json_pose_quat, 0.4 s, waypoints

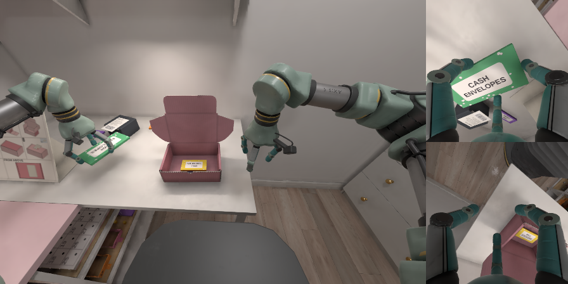R 434 -119 160, 0 -1 -100, -6 100 -1, 72, tips 0 -45 147, 38 23 147, -38 22 147. L 482 480 121, 1 1 -100, -93 37 0, 94, tips 0 55 147, 48 -26 147, -48 -26 147. Base. Camera 109 6 518, 75 3 -67, 5 -100 0
{"right": {"position": [0.434, -0.119, 0.160], "rotation": [0.000, 0.031, -1.000, 0.003], "gripper": 0.072, "thumb": [0.000, -0.045, 0.147], "index": [0.038, 0.023, 0.147], "middle": [-0.038, 0.022, 0.147]}, "left": {"position": [0.482, 0.480, 0.121], "rotation": [0.005, -0.563, 0.826, 0.002], "gripper": 0.094, "thumb": [0.000, 0.055, 0.147], "index": [0.048, -0.026, 0.147], "middle": [-0.048, -0.026, 0.147]}, "base": [0.000, 0.000, 0.000]}

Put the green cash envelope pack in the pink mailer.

{"right": {"gripper": 0.073, "thumb": [0.000, -0.044, 0.147]}, "left": {"position": [0.467, 0.362, 0.128], "rotation": [-0.002, -0.282, 0.959, 0.000], "gripper": 0.079, "thumb": [0.000, 0.051, 0.147], "index": [0.037, -0.023, 0.147], "middle": [-0.037, -0.022, 0.147]}}
